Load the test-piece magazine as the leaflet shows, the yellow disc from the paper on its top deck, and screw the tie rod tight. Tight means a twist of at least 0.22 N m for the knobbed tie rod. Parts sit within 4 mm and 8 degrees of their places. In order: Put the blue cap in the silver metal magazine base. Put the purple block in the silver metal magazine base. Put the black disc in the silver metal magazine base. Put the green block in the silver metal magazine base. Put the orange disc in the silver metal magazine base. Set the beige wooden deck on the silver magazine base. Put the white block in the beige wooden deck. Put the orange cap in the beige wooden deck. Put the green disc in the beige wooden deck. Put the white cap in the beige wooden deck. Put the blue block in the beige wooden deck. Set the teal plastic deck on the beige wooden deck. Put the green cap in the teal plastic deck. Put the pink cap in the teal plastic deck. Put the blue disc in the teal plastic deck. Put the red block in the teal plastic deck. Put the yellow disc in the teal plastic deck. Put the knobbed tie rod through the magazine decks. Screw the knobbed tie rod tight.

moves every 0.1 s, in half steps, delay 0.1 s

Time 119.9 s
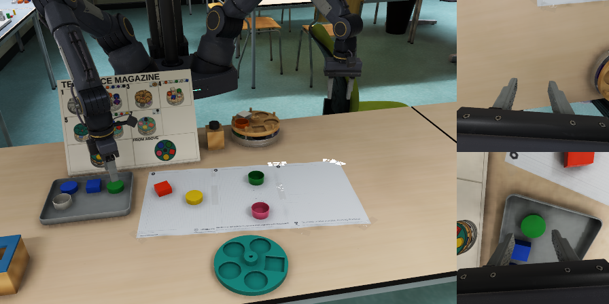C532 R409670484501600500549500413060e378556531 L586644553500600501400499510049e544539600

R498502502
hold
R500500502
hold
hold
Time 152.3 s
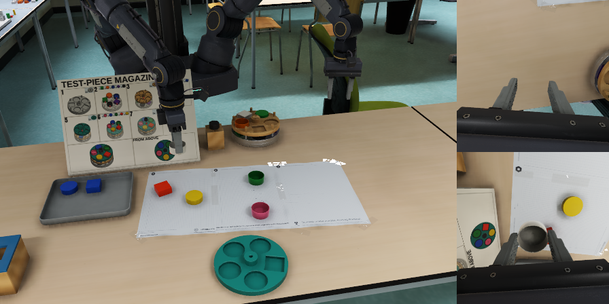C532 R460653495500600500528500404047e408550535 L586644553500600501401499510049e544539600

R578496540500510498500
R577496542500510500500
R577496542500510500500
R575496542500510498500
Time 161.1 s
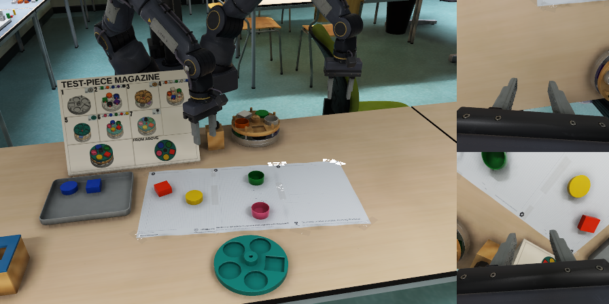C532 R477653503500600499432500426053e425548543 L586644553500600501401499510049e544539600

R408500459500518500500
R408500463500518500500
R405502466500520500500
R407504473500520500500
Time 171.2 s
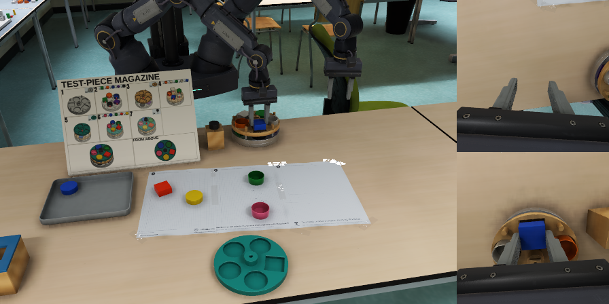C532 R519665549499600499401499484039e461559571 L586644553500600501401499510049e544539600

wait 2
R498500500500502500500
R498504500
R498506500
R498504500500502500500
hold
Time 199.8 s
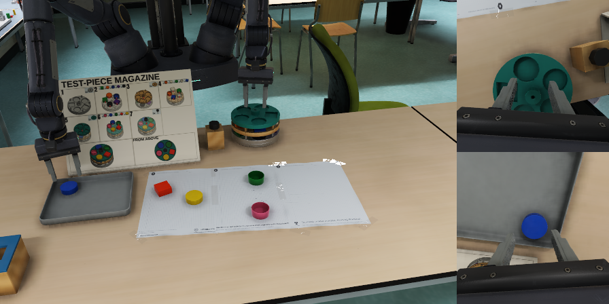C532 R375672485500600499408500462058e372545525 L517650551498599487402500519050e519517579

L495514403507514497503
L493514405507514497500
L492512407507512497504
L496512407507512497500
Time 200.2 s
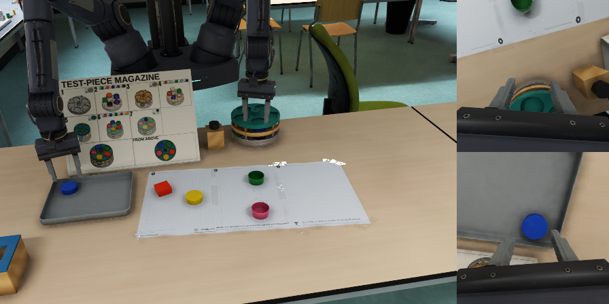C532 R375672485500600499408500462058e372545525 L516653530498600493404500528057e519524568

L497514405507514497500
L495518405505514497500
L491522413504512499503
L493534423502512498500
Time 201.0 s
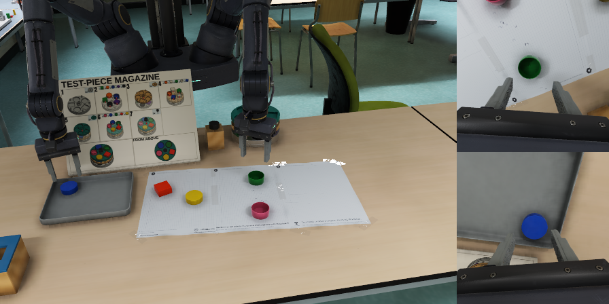C532 R375672485500600499408500462058e372545525 L514666495500600501410500544064e516549547

L502522498
L504510503
L502502502500500500500
L502500502
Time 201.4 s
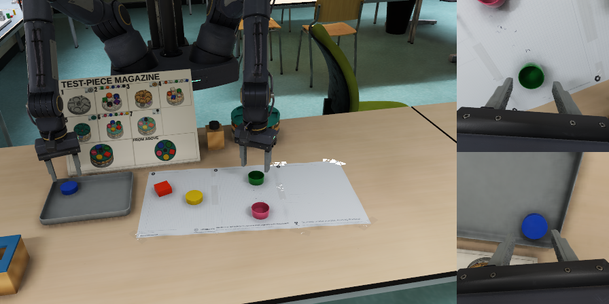C532 R375672485500600499408500462058e372545525 L514672493500600500411500545064e516554545

hold
hold
hold
L500504500
L500514500500500500497
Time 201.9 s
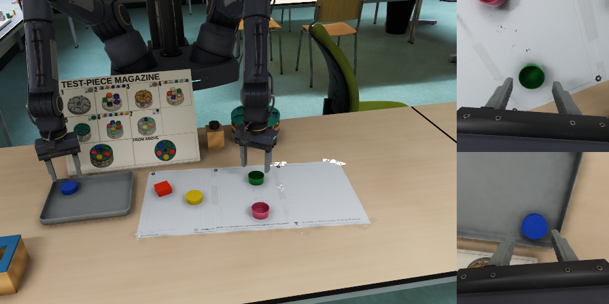C532 R375672485500600499408500462058e372545525 L514672493500600500411500545064e516554545

L502530500500500500507
L502540500
L502534502
L502520500
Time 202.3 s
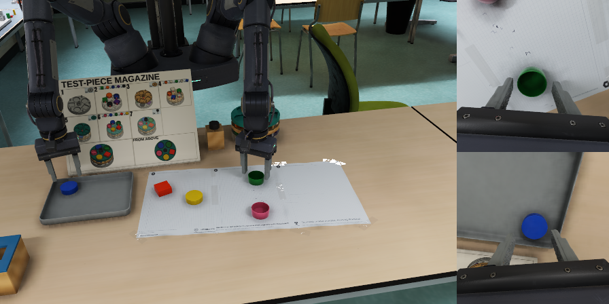C532 R375672485500600499408500462058e372545525 L515679493500600501411500545061e516559543

L502508500
hold
hold
L500498502500500500496
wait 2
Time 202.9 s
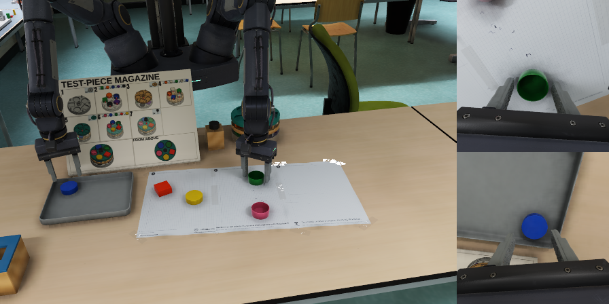C532 R375672485500600499408500462058e372545525 L515681493500600500411500545061e516561542

L502500502500500500496
hold
L500498502500500502496
L500498502
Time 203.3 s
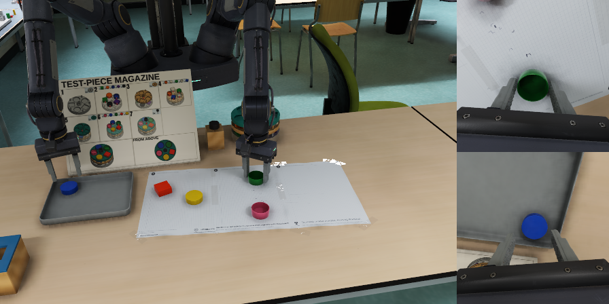C532 R375672485500600499408500462058e372545525 L515681493500600501411500545053e516561542

L502498502498500500496
hold
L500498502500500500500
hold
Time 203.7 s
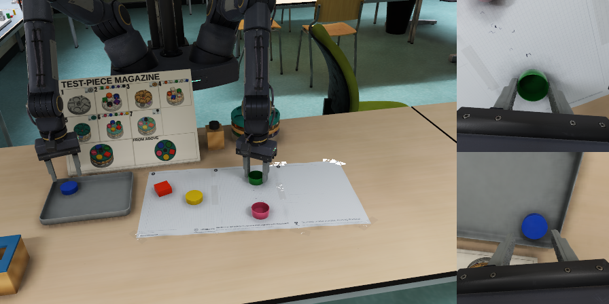C532 R375672485500600499408500462058e372545525 L515681493500600500411500545047e517561542

L500500502500500500496
hold
hold
L502492502
L502484502
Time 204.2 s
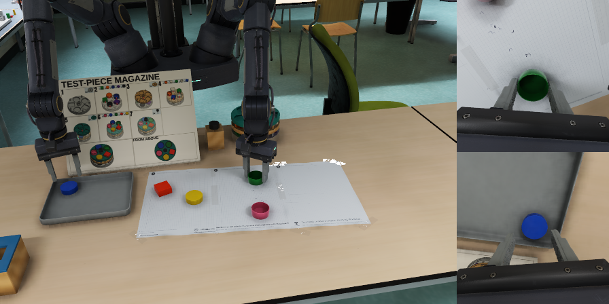C532 R375672485500600499408500462058e372545525 L515681493500600500411500545047e517561542

L503470505
L503458507
L500444508
L498436512
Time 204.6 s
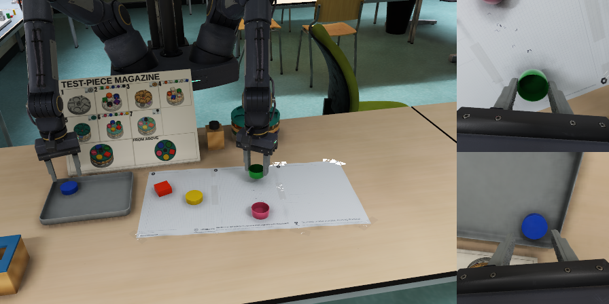C532 R375672485500600499408500462058e372545525 L515674493500600500411500545047e517556544

L500430520
L503430533
L506436550
L507444567
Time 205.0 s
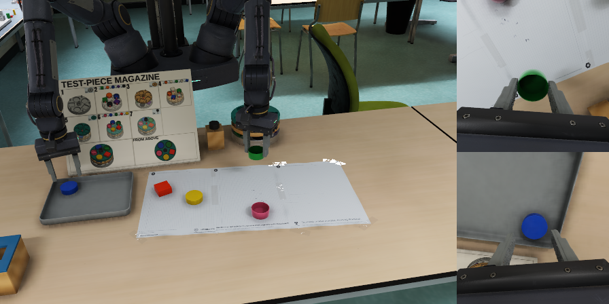C532 R375672485500600499408500462058e372545525 L515659499500600500411500545047e517544550

L508458579
L509468586
L508476589
L508480589
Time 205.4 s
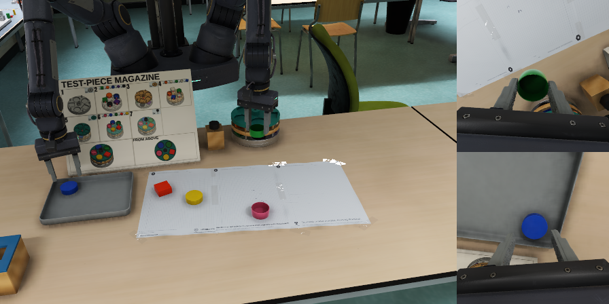C532 R375672485500600499408500462058e372545525 L517651515500600500411500545047e519531561

L508482589
L509486587
L509488587
L509492586
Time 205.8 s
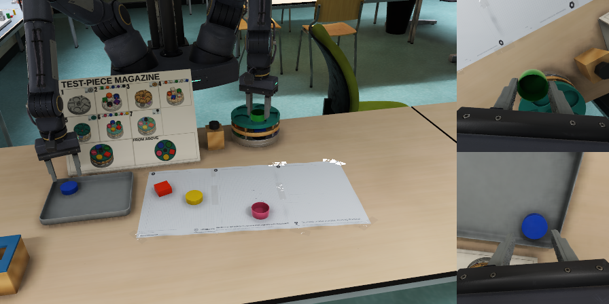C532 R375672485500600499408500462058e372545525 L518648534500600500411500545047e521522572

L511496588
L509502586
L507504585
L507506585
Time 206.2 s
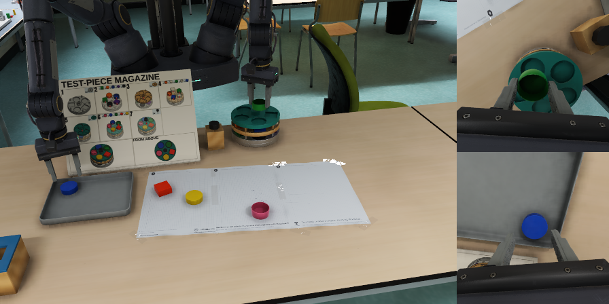C532 R375672485500600499408500462058e372545525 L520647553500600500411500545047e522517581

L510504582
L513504578
L512514564
L510528551
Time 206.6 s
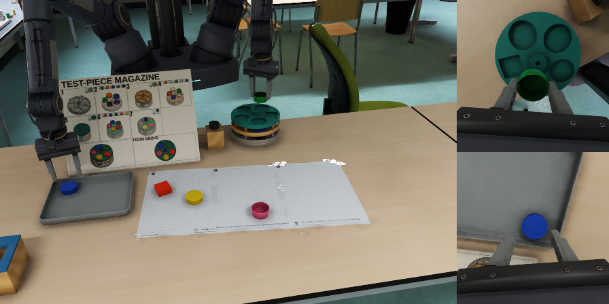C532 R375671485500600499408500462058e372545525 L522649569500600500411500545047e523514587

L505536527
L502536511
L501528504
L502516502
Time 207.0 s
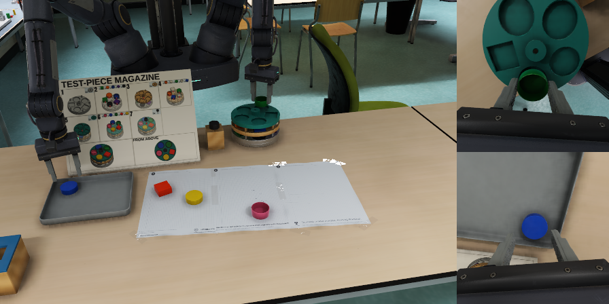C532 R375672485500600499408500462058e372545525 L523656574500600500411500545047e523519578

hold
L500502502
hold
hold
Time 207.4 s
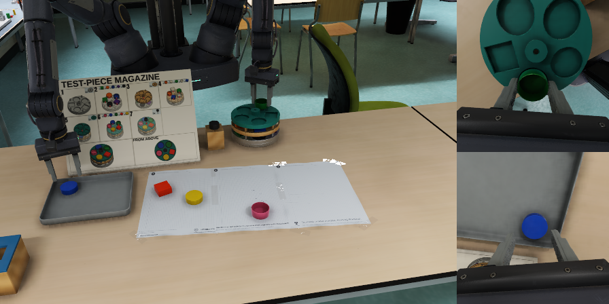C532 R375671485500600499408500462058e372545525 L523658574500600500411500545047e523521574

L502502502
L502504502
L500504500
L500504500
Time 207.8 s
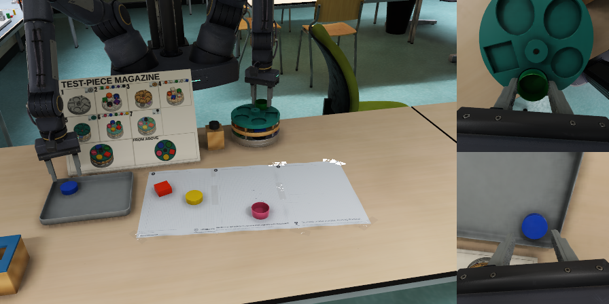C532 R375671485500600499408500462058e372545525 L523659574500600500411500545047e523522574

L500502502
hold
hold
L499500504
hold
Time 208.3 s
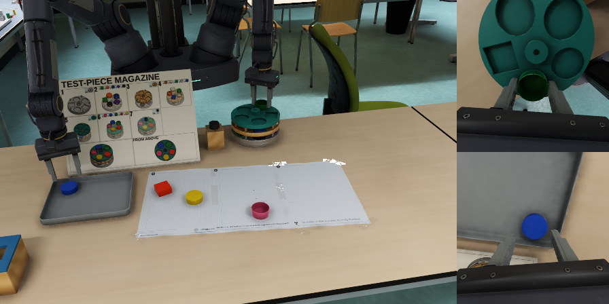C532 R375672485500600499408500462058e372545525 L523659574500600500411500545047e523522573

L499500504
hold
hold
hold
L500502500
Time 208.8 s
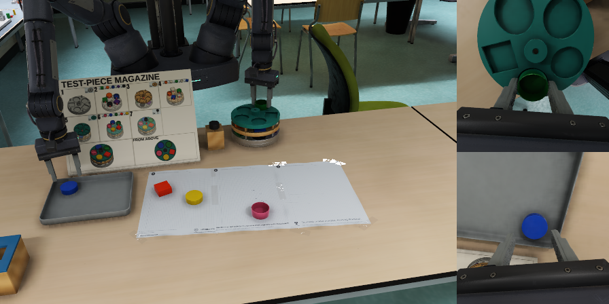C532 R375672485500600499408500462058e372545525 L523659575500600500411500545047e523523572

L500506500
L500508500
L500506502
hold
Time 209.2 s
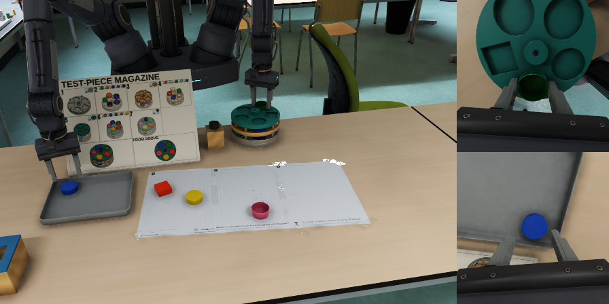C532 R375672485500600499408500462058e372545525 L523661574500600500411500545047e522524571

L500500502
hold
hold
L500500502500500500515
L500500502500500500507
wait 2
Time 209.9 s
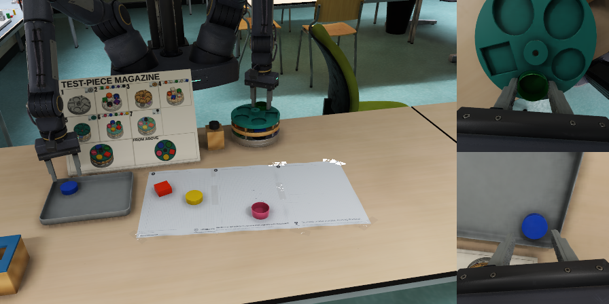C532 R375672485500600499408500462058e372545525 L523661574500600500411500545051e522524570

L502498502500500500496
hold
L500500502
hold
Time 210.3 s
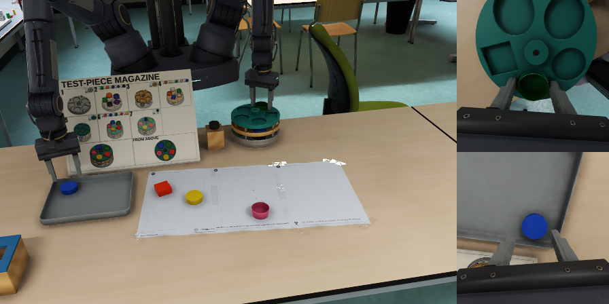C532 R375672485500600499408500462058e372545525 L523661574500600500411500545054e522524570

hold
L500498502500500500496
hold
hold
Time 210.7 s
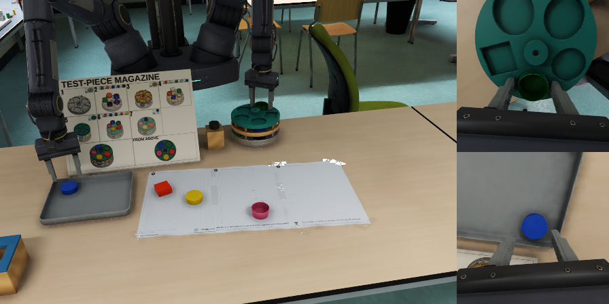C532 R375672485500600499408500462058e372545525 L523661574500600500411500545058e522524570

hold
hold
hold
L500492502
L500482502
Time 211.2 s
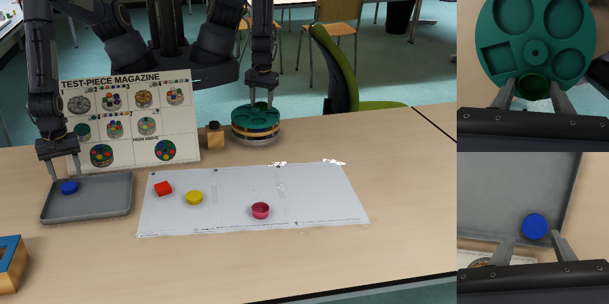C532 R375672485500600499408500462058e372545525 L523661574500600501411500545054e522524570

L502464502
L502450498
L500442478
L497446453
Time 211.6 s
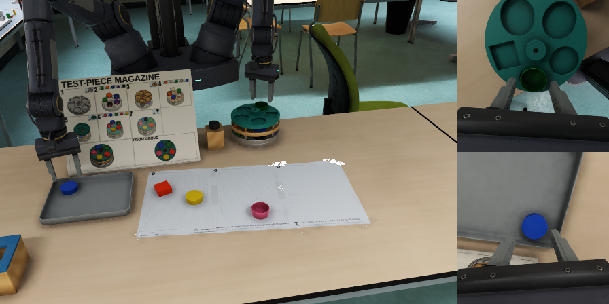C532 R375671485500600499408500462058e372545525 L523652574500600500411500545054e523517581

L490468427
L486490409
L488502400
L494502401
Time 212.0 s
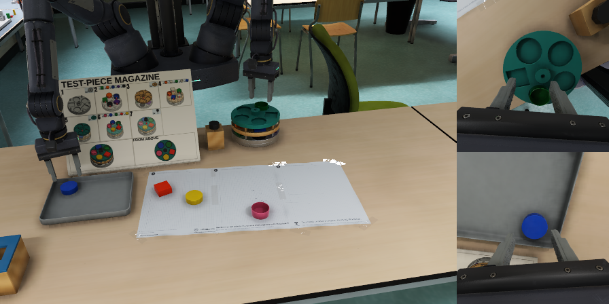C532 R375672485500600499408500462058e372545525 L521647557500600501411500545054e523515586

L495502405
L495500403
L493502403
L492504407498496502500
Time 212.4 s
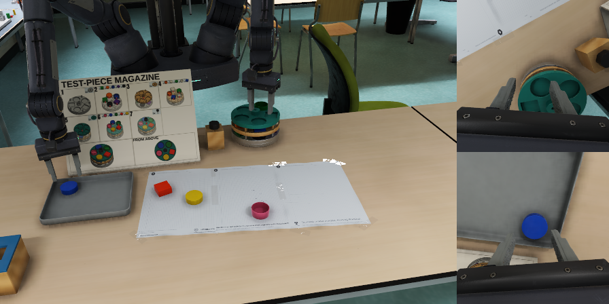C532 R375672485500600499408500462058e372545525 L520647535500600501411500545054e523520576

L490508406496494501500
L492510411494492501505
L492514409494488501500
L494516407493484503504
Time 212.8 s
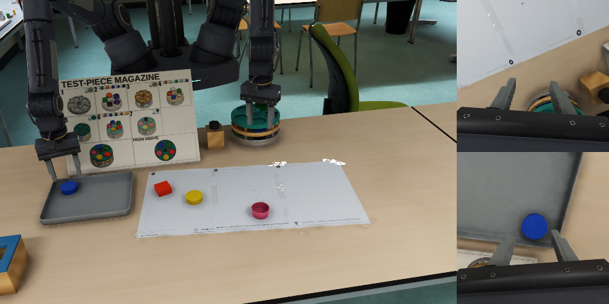C532 R375672485500600499408500462058e372545525 L519649515499600498409500541054e522528566

L495518405491480502500
L496516409491480502500
L496516411489478502500
L494516407489476502503
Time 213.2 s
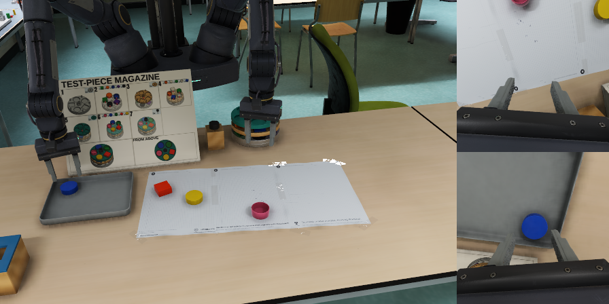C532 R375672485500600499408500462058e372545525 L518653495498600493404500527058e519538555

L496518407489476502500
L498518410489478502505
L497522412489478502500
L495526413490480500500
